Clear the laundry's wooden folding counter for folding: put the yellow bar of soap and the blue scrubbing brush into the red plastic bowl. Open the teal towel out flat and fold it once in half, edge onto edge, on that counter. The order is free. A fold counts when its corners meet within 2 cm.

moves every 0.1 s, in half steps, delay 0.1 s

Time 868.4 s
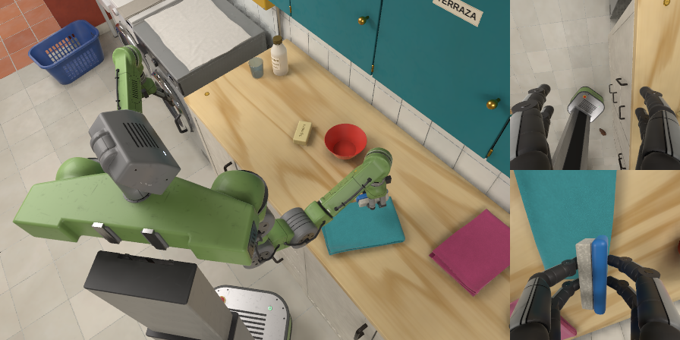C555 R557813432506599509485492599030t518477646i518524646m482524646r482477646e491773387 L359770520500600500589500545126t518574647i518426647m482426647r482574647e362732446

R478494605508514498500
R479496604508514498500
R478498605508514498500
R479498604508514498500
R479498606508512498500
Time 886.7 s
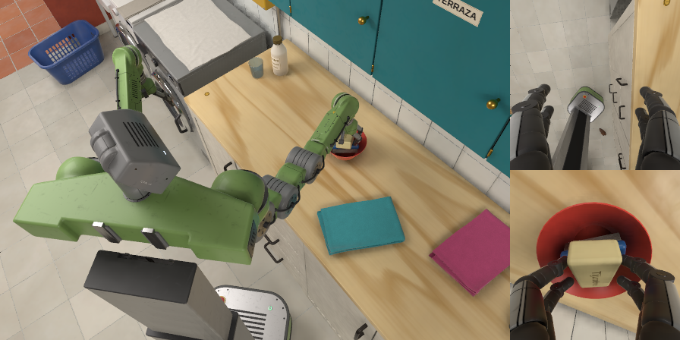C555 R544824506508598518404502527071t518456647i518543647m482544647r482457647e499754429 L359770520500600500589500545126t518574647i518426647m482426647r482574647e361732446

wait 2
R497476491
R494452487
R494440477500498500500
R495438465498496499500t500498500i500503500m500503500r500497500
R497454443496492499500t500492500i500509500m500508500r500491500
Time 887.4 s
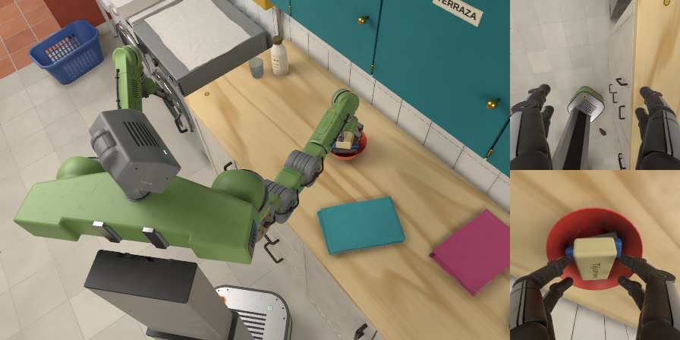C555 R544816504508598519403503526071t518456647i518543647m482544647r482457647e498756426 L359770520500600500589500545126t518574647i518426647m482426647r482574647e361732446

R500474425494490501500t500492500i500509500m500508500r500491500
R502498407492488502500
R505510395489484502500
R505516388489484502500t500499500
R505516388489484502500
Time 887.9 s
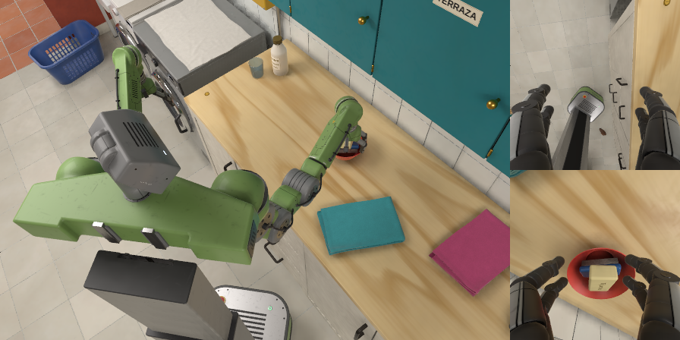C555 R544811484506599515401504516089t518448647i518552647m482552647r482448647e495764413 L359770520500600500589500545126t518574647i518426647m482426647r482574647e361732446

R505518388489484502500
R504518390489482502500
R504518390491482503500
R504518390491484503500
R505518388491484503500
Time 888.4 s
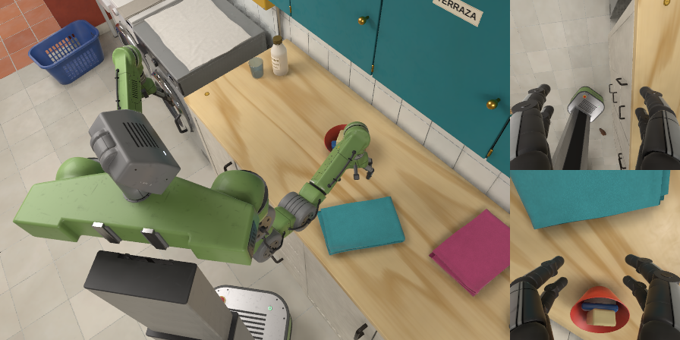C555 R545816455503600508400503501089t518447647i518553647m482552647r482447647e490772397 L359770520500600500589500545126t518574647i518426647m482426647r482574647e361732446

R504518390491484503500
R503522394492486502500
R505528400492488502500
R505534414494492501500
R503534430497496501500
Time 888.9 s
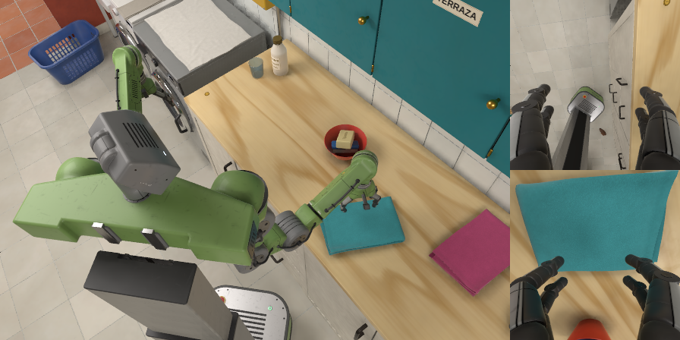C555 R546821427501600502401501488089t518447647i518553647m482552647r482447647e484775383 L359770520500600500590500545126t518574647i518426647m482426647r482574647e361732446

R502528451497498501500
R499518468
R498510484
hold
hold
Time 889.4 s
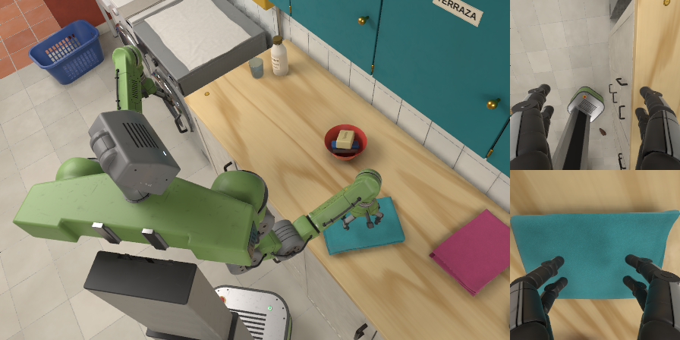C555 R547828416500600500401500486089t518447647i518553647m482552647r482447647e480778378 L359770520500600500590500545126t518574647i518426647m482426647r482574647e361732447

hold
hold
hold
R500500500
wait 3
R499510497
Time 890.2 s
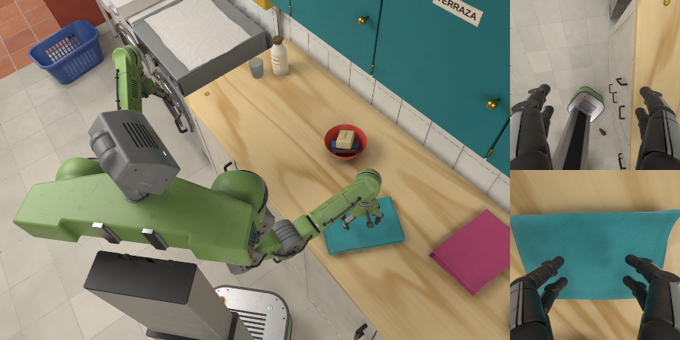C555 R547828416500600500401500486089t518447647i518553647m482552647r482447647e481778378 L359770520500600500590500545126t518574647i518426647m482426647r482574647e361732446

R499522497
R499532497
R498534499
R498528499
R498518499
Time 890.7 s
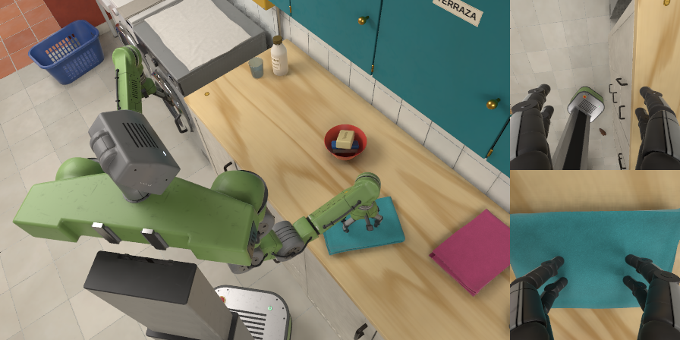C555 R547834416500600500401500486089t518447647i518553647m482552647r482447647e480780378 L359770520500600500589500545126t518574647i518426647m482426647r482574647e361732446

R499510497
Rm500501500
hold
hold
Rr500499500
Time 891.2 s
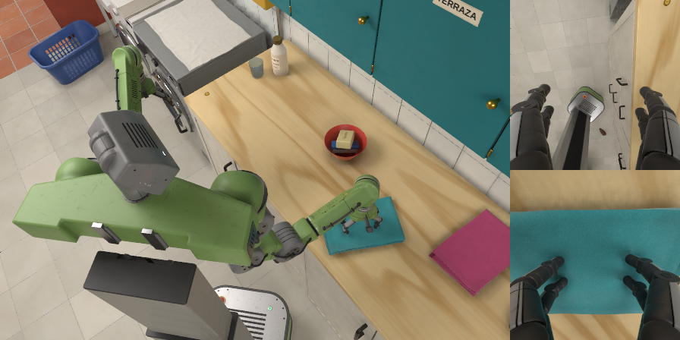C555 R547837416500600500401500486089t518447647i518553647m482553647r482448647e480781378 L359770520500600500589500545126t518574647i518426647m482426647r482574647e361732446

R496502499
R487502506500494500500i500501500
R477502513500486500500
R467500521500480500500
R459500525500476500500m500502500
R452502528500474500500
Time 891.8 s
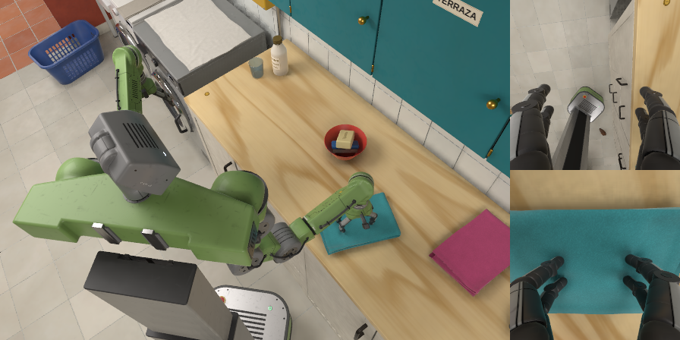C555 R542837420501600500403501475089t518447647i518552647m482552647r482447647e478781378 L359770520500600500590500545126t518574647i518426647m482426647r482574647e362732447

R451502530502472501500
R451502530501470503500m500502499
R454502529501472503500i500502500
R458500527500476500500
R463500523500478500500
